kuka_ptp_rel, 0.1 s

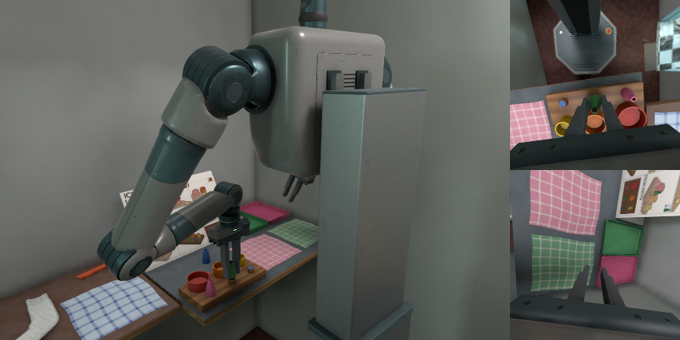R joints -3 27 2 124 27 -91 99, 500 -355 168, 43 6 -90, 90 8 44, 28. L joints 21 27 -73 123 28 -102 86, 303 78 71, 0 0 -100, -12 99 0, 29. Torso joints 942. Base. Camera -494 591 658, 76 -59 -26, -61 -79 -2

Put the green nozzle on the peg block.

L: PTP_REL {A1 -0.26, A2 0.05, A3 -0.18, A4 -0.61, A5 -0.38, A6 0.71, A7 -0.22}
L: GRIP(25.4)
